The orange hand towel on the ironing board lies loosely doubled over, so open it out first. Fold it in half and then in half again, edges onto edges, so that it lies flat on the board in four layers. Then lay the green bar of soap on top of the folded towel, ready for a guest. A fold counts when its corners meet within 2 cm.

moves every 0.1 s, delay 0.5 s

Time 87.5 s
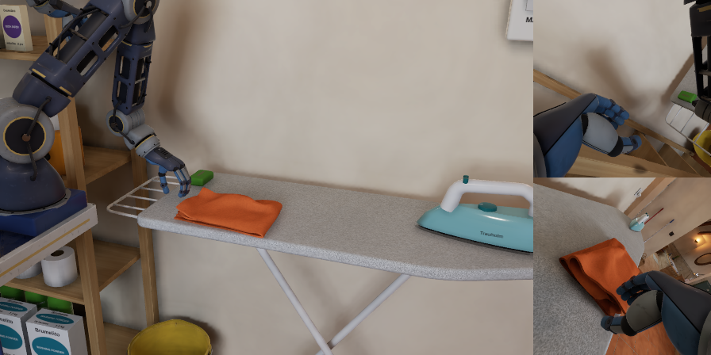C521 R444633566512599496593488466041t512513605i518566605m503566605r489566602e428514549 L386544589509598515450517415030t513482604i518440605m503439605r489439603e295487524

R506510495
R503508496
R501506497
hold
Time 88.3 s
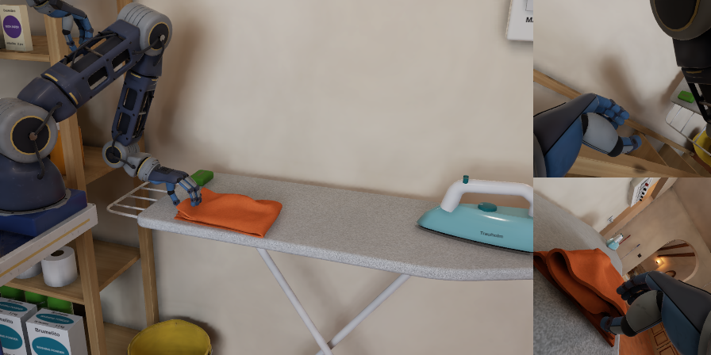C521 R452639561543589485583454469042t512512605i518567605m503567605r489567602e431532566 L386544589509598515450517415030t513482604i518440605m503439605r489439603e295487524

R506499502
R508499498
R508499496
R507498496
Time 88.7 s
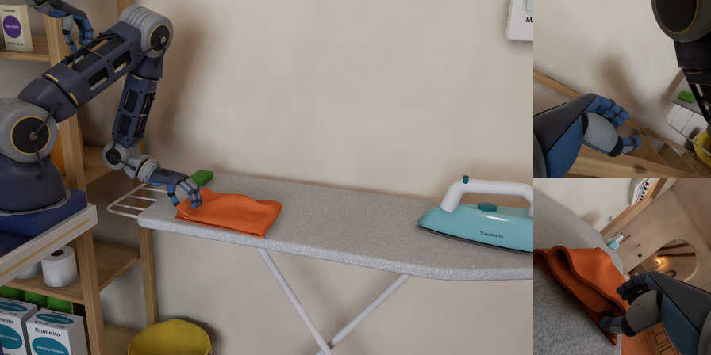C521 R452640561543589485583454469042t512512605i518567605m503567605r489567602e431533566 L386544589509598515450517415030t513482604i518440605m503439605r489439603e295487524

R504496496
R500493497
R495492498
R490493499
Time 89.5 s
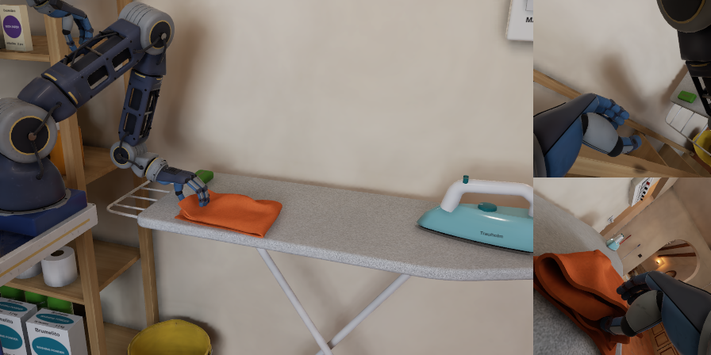C521 R457639561543589485583454469042t512512605i518567605m503567605r489567602e432531564 L386544589509598515450517415030t513482604i518440605m503439605r489439603e295487524

R489500501
hold
hold
R500499499
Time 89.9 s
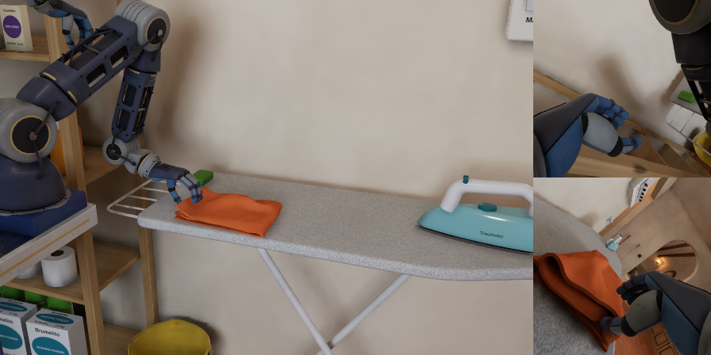C521 R452637561543589485583454469042t512512605i518567605m503567605r489567602e430530565 L386544589509598515450517415030t513482604i518440605m503439605r489439603e295487524

R500499499500500501500t500506500i500495500m500495500r500495500
R501498498502500506500
R503498496505500512500i500495500m500495500
R504498495506500515500t500505499i500498500m500498499
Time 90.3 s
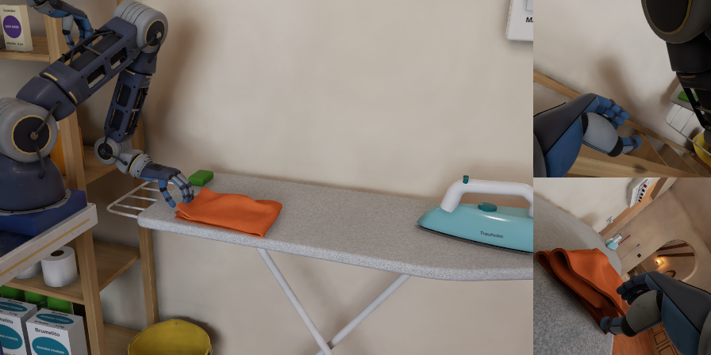C521 R447637561543589485583454469042t512512605i518567605m503567605r489567602e428531567 L386544589509598515450517415030t513482604i518440605m503439605r489439603e295487524

R504498496506500516500t501515497i500493499m500496499
R504498496506500516500t500504500i500498500m500498500
R504498495506500515500t500496501i500501501m500500501e507481465
R504498495506500515500
R503499496506499514500i500502500m500501500
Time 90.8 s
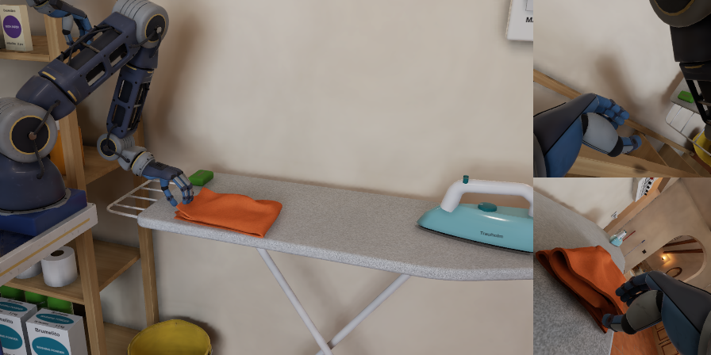C521 R447637561537592487586461468033t513517605i518562605m503563605r489562603e430526562 L386544589509598515450517415030t513482604i518440605m503439605r489439603e295487524

R501503498504499509500
R497508499
R495509500
R493507501
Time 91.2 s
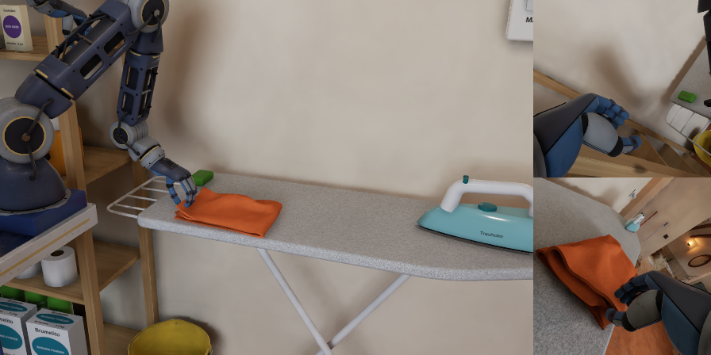C521 R449637559511599496593488465023t513523604i518559605m503560605r489562602e433517547 L386544589509598515450517415030t513482604i518440605m503439605r489439603e295487524

R492503502
R490501502
R490500502
R490500503i500499500
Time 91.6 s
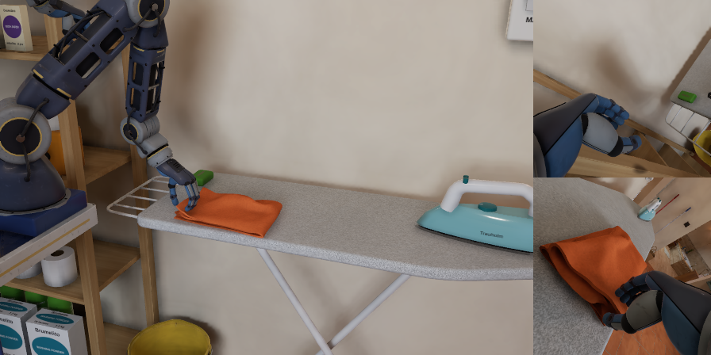C521 R449638559497600502594503466030t513518605i518561605m503560605r489562602e435514540 L386544589509598515450517415030t513482604i518440605m503439605r489439603e295487524

R490500503
R489501502
R490501502e501504505
R491502502e502505504
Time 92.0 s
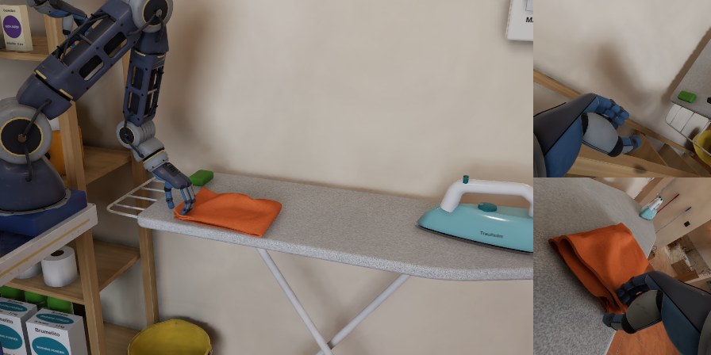C521 R445641560497600502594503466030t513518605i518561605m503561605r489562602e436517543 L386544589509598515450517415030t513482604i518440605m503439605r489439603e295487524

R491502501i500498500
R490501502
R490498502
R492493502m501499500
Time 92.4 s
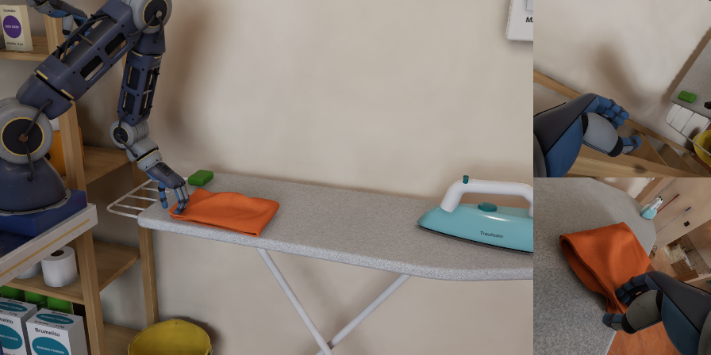C521 R441641561497600502594503466031t513518605i518561605m503561605r489562602e435517546 L386544589509598515450517415030t513482604i518440605m503439605r489439603e295487524

R499483506
R508476510
R519474514i500501500m499500500
R525477515e494485483
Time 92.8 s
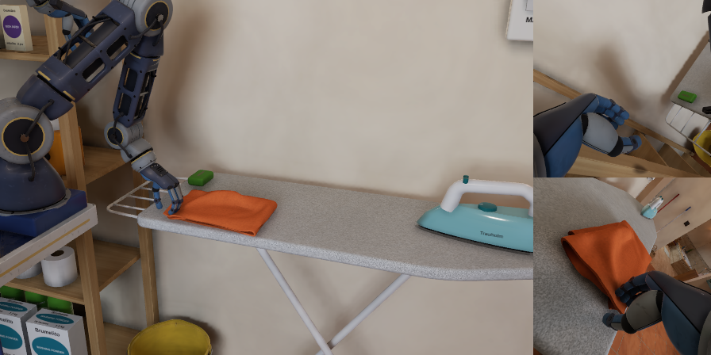C521 R438642562497600502594503466031t513518605i518561606m503561605r489562602e435519548 L386544589509598515450517415030t513482604i518440605m503439605r489439603e295487524

R517486509
R505495502
hold
hold
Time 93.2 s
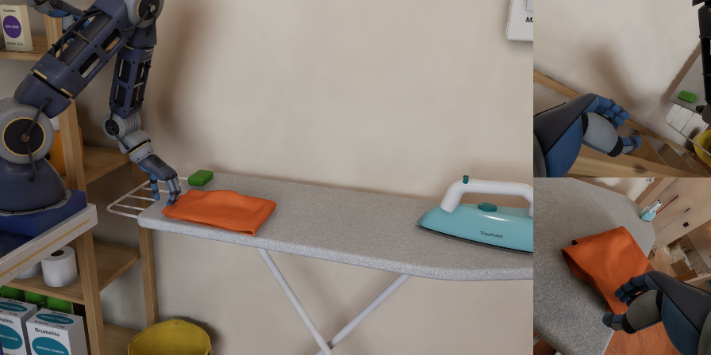C521 R437636566497600502594503466029t513518605i518560605m504560605r489562602e430513546 L386544589509598515450517415030t513482604i518440605m503439605r489439603e295487524

R509500496
R520500493501500499500
R531501490502500497500
R540502488502500497500
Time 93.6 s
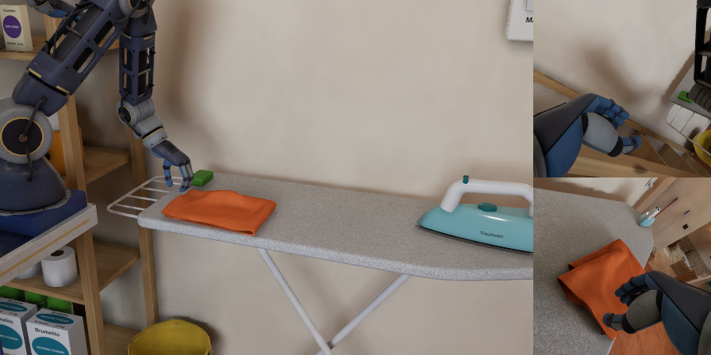C521 R444629570497600502594503466030t513518605i518561605m503560605r489562602e428509541 L386544589509598515450517415030t513482604i518440605m503439605r489439603e295487524

R543502487503501497500e516506483
R543502487503500497500
R542504487502500497500
R539506487502500497500
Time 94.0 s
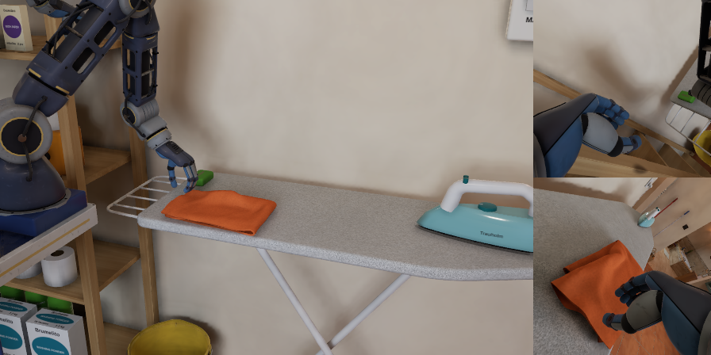C521 R448630569498600502594503466030t513518605i518561605m503560605r489562602e429509540 L386544589509598515450517415030t513482604i518440605m503439605r489439603e295487524

R528513490502500498500
R516519494
R508518496e516518500
R502513498e512514499
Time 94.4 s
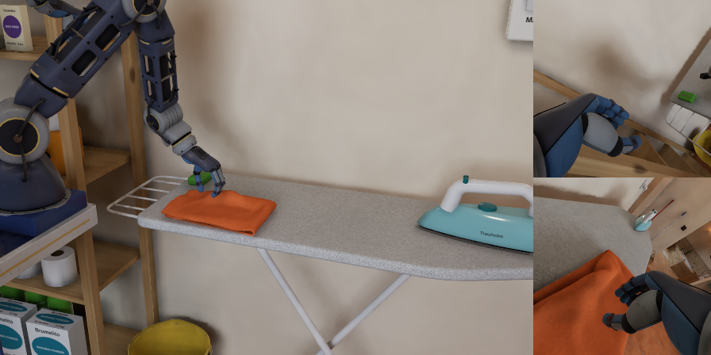C521 R467631564502600506594500466030t513518605i518561605m503560605r489562602e435511533 L386544589509598515450517415030t513482604i518440605m503439605r489439603e295487524

R500508499
R500504499
R502501498
R504500497m501501500
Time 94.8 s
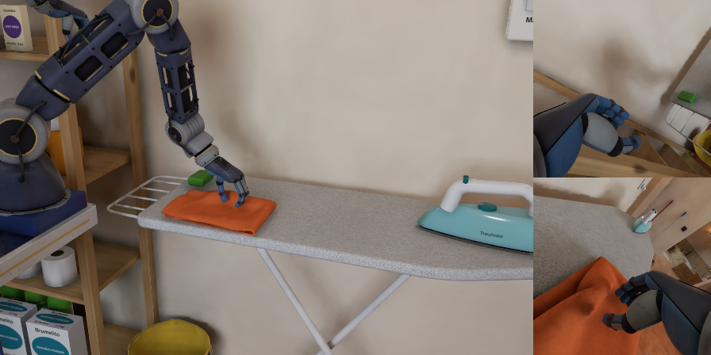C521 R480637560504600508594499466030t513518605i518561605m503560605r489562602e442517531 L386544589509598515450517415030t513482604i518440605m503439605r489439603e295487524

R505500496
R506500496
R507499496
R507499497t500502500m500502501
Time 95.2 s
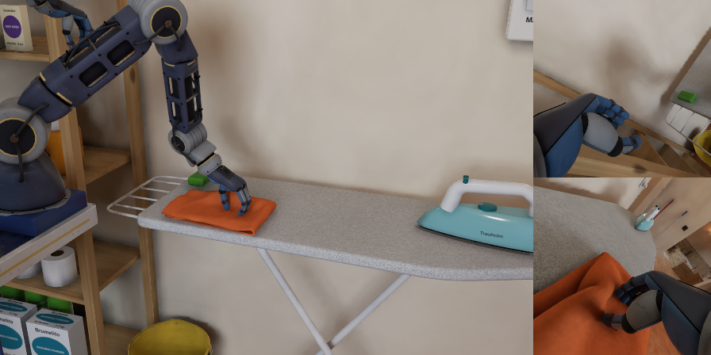C521 R481641560505600508594498466030t513518605i518561605m503560605r489561602e446521531 L386544589509598515450517415030t513482604i518440605m503439605r489439603e295487524

R504499498t500502499
hold
Rt500502499m499502500r501500499
hold
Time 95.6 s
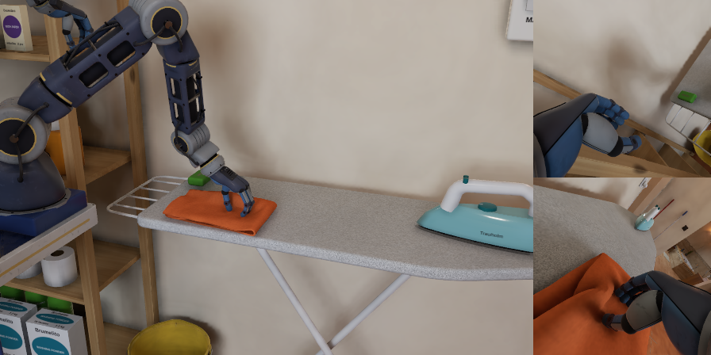C521 R484642559505600508594498466031t513517605i518560605m504560605r489561602e446522530 L386544589509598515450517415030t513482604i518440605m503439605r489439603e295487524

R500500499t500502500
R502500498r500500501
R504499497
R506499497m500501501
R507499496r499500500
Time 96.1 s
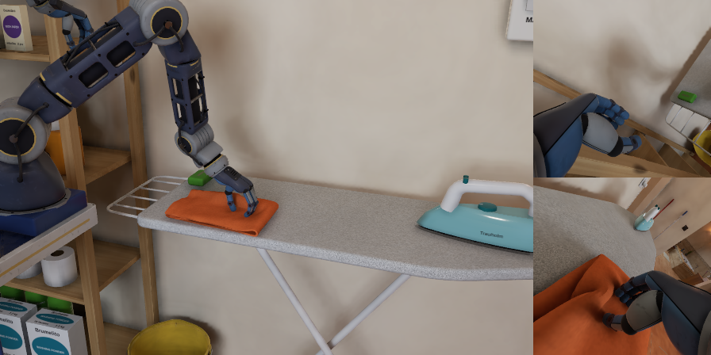C521 R486641558505600508594498466030t513518604i518560605m503561605r490561602e446522530 L386544589509598515450517415030t513482604i518440605m503439605r489439603e295487524

R508500496
R507500496i500501500
Rr500501500
R501499499
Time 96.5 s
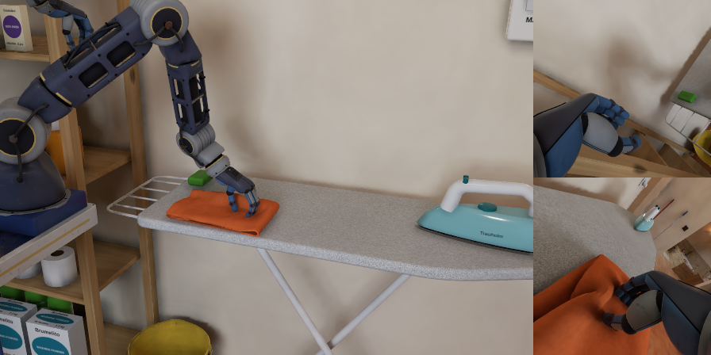C521 R487641558505600508594498466030t513518604i518560605m503561605r490561602e447522529 L386544589509598515450517415030t513482604i518440605m503439605r489439603e295487524

Rm501501500
Ri499502500
Rt499501501r500501500
R500498499 Lt500501500i500499500
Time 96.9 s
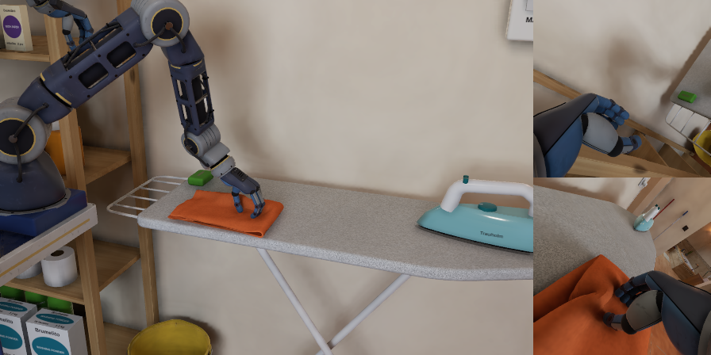C521 R490642557505600508594498466029t513518604i518560605m503561605r489560602e447522529 L386544589509598515450517415030t513482604i518440605m503439605r489439603e295487524

R499491499500498500500t499501500i500501500
R499486499500495500500
R498488498500490500500t500500499i501499500
R497492498500485500500t501499500m499500500 L501501499
R497496499500483500500m499499500e501496483 L508508500
R498497498500483500500 L515517502498501500500
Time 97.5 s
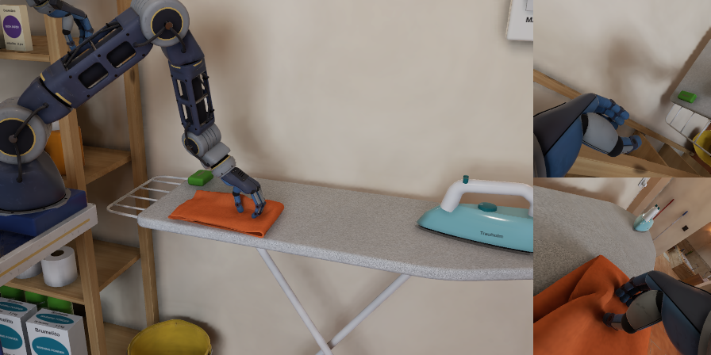C521 R490641557505600508594498466030t512518605i517561605m504561605r489561602e447522528 L386544589509598515450517415030t513482604i518439605m503439605r489439603e295487524

R498498498500483500500 L524527504496501500500
R497498498501483500500 L531533506496501500500
R498498498501484500500r500499500 L534536506496502500500
R498498498500484500500 L534536506496502499500
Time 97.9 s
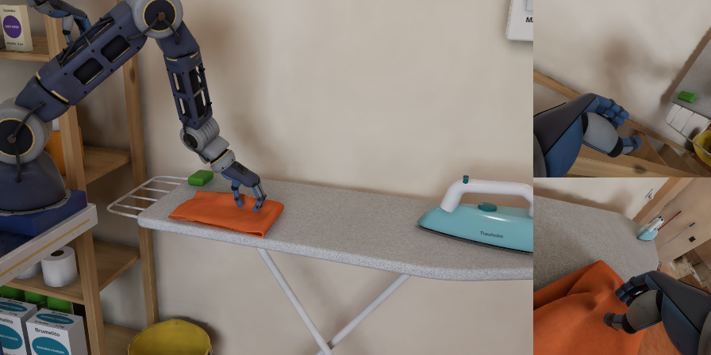C521 R490637556504600508598498480030t512519604i518561605m504561605r489562602e445518525 L386544589509598515450517415032t513483604i518439605m503439605r489439603e296487524

R497498499500483500500 L534536506496502499500
R498499498500483500500 L534536506495502499500
R498499498500483500500 L534536504496502499500
R498498498501483500500 L534536503496502499500
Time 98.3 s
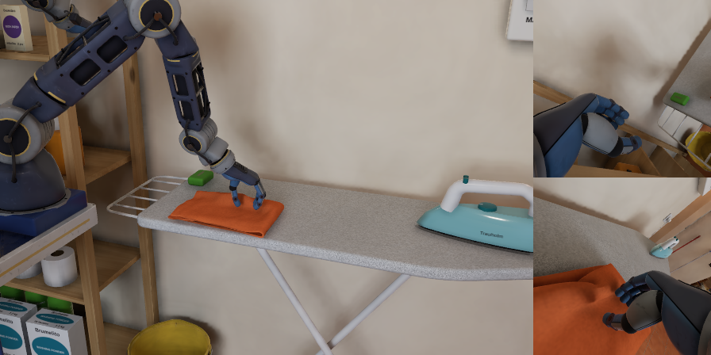C521 R489636556501600509600498506030t513518605i518561605m503560605r489562602e446517517 L397555591509599510449513415032t513483604i518439605m503439605r489439603e309485529

R498498498501483500500 L535536501497501499500
R498499499500483500500 L535536499497501499500e547519507
R498499499500483500500 L534536498497501499500
R498499498501484500500 L534535498498501499500
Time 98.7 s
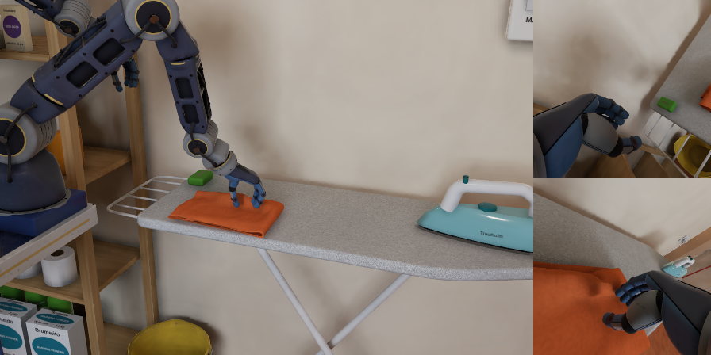C521 R488636556499600509595498531030t513518605i518561605m503560605r489561602e447517510 L412572594509600503446507416032t513483604i518439605m503439605r489439603e330487538

R497499498501484500500 L534535498498501499500
R497499499500483500500 L535536498497501499500
R498499499500483500500 L535536498497501499500
R498498498500483500500 L534536498497500499500
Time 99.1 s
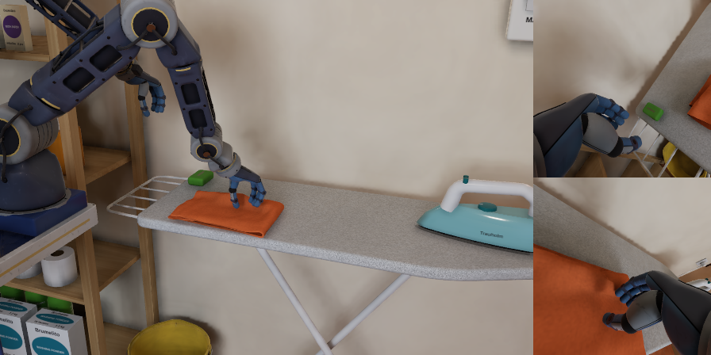C521 R487636555497600508583498555030t513518605i518561605m503560605r489561602e448519500 L428589595510599497445503417032t513483604i518439605m503439605r489439603e351494545

R497498498500484500500 L534536497498501499500
R497499499500486500500 L532536497498501499500e531537505
R498499499500489500500 L529537495e528537501
R499500499501493500500 L525535494499500499500e524535500
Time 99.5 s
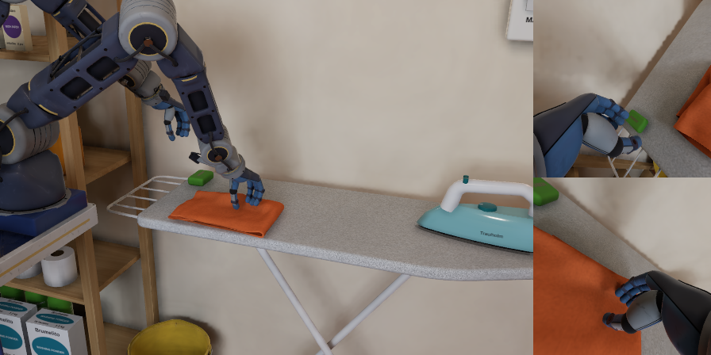C521 R487636555495600507567498575030t513518605i518561605m503560605r489561602e449523490 L444606594511599492443500418032t513483604i518439605m503439605r489439603e369506548

R499506499 L517526495
R498511499 L509515497
R498507500 L504506498
hold
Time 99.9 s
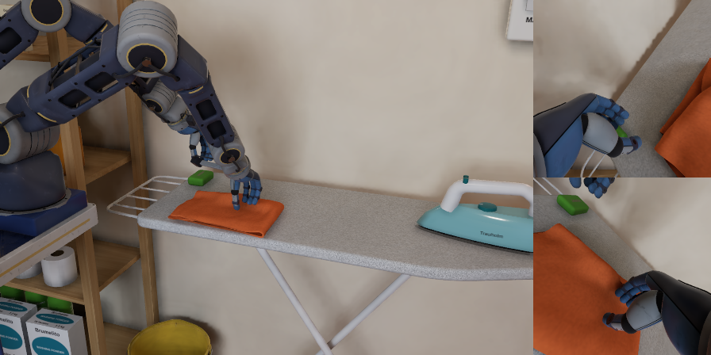C521 R486635555494600505547498588030t513518605i518561605m503560605r489561602e451529481 L460622593511599488442497418032t513483604i518439605m503439605r489439603e383521553

hold
hold
hold
hold
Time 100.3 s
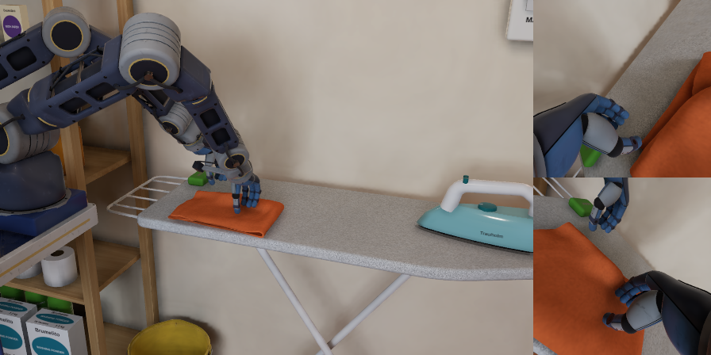C521 R486638554493600506541497591030t513518605i518561605m503560605r489561602e452534479 L468635591512599487442496418032t513483604i518439605m503439605r489439603e391533553

L498499500
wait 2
L499500499501500499500
R499500500 L503508498504500497500
R499502500 L507515497507500495500
R499504499 L507515496
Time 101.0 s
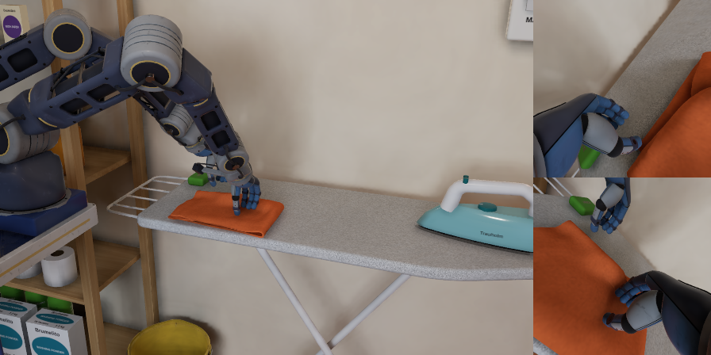C521 R486639554493600506541497591030t513518605i518561605m503560605r489561602e453534479 L469635591512598487442496418032t513483604i518439605m503439605r489439603e391534553

R499504499 L504512497502500499500
R499503500 L500510500
R499503499 L499507499
R500501498
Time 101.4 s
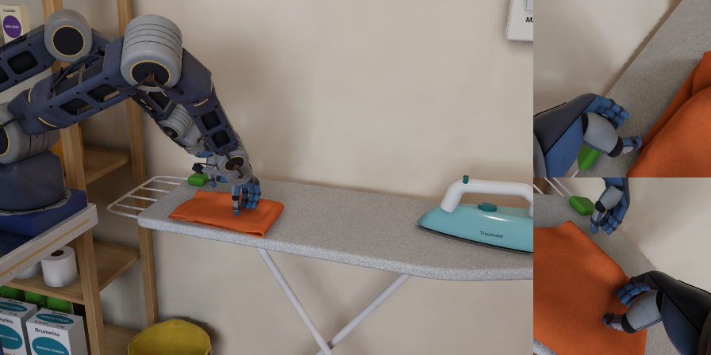C521 R486639554493600506541497591030t513518605i518561605m503560605r489561602e453534479 L469637591514599490442500418032t513483604i518439605m503439605r489439603e393535548

R502500498 L499501499
R505500497
R508499496m501501500r500501500 Lt500499500
R509499496t498499500
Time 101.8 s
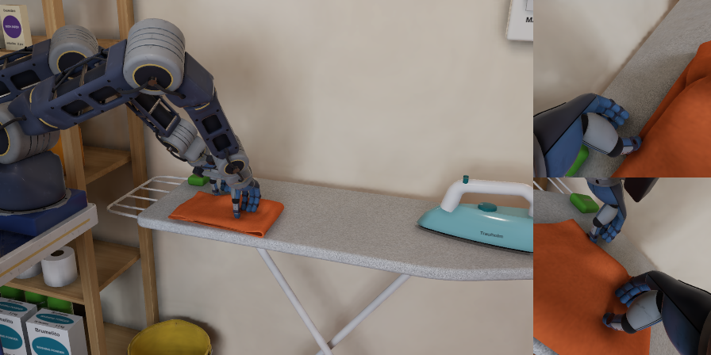C521 R486641555493600506541497591030t513518605i518561605m503560605r489561602e454536479 L472643591516598494442505418032t513483604i518439605m503439605r489439603e398543539

R508499496
R508499496 Lt501499501
R507499496
R504499497t498500499m499500500
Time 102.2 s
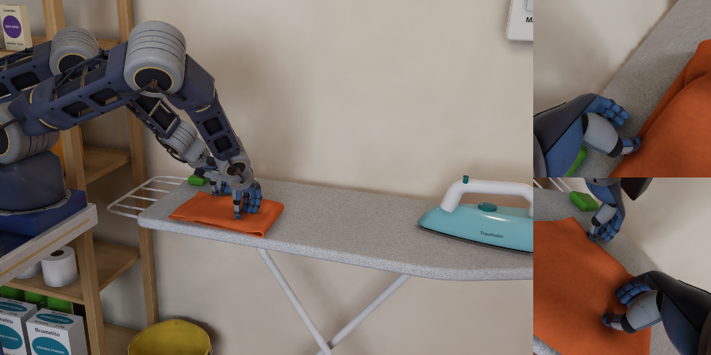C521 R487642554493600506541498591030t514518605i518561605m503560605r489561602e454537479 L472644590517598494442505418032t512483604i518439605m503439605r489439603e398544539

R501500498
hold
Rt498500500
hold
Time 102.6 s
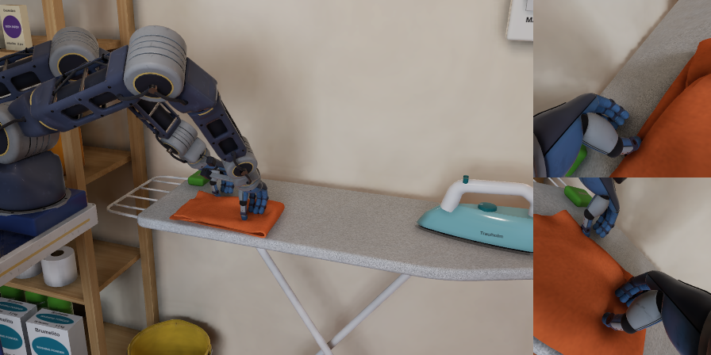C521 R491642553493600506541497591030t513518605i518561605m504561605r490561602e454538477 L472644590517598494442505418031t512483604i518439605m503439605r489439603e398544539

Ri499500500 Lt501500499
hold
R499498499t498493500i499507500m499507500r500507500 L499500499
R499494499t499491500i500509500m499509500r500508500 L499493500
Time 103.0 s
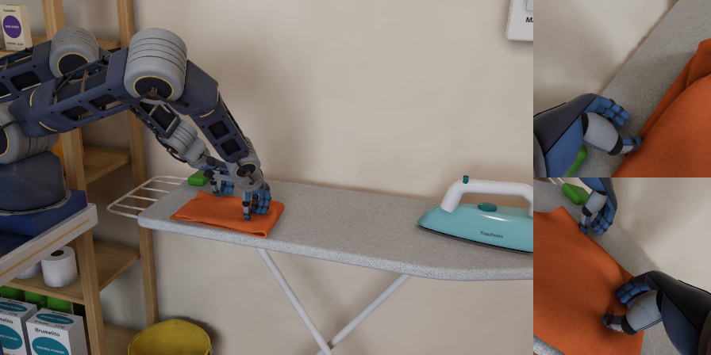C521 R492642552493600506541497591030t512518604i518561605m503561605r490561602e454539477 L472643591517598494442505418031t512482605i518439605m503439605r489439603e398544539

R499490500t499490500i500509500m500509500r500508500 L498484501t501499500
R498485500500503500500t500492500i500504500m500506500r500503500 L494473501
R497481500502507500500t501498500i501499500m501500500r500499500 L488465502501500500500t499500500
R495484501503511500500t501502500 L480463502502500500500
R494490501504514500500m500497500r500499500 L473464501502499501500
R494494502505516500500i500499500 L468463501502499501500
R494497502505516500500m500499500 L466464501502499501500
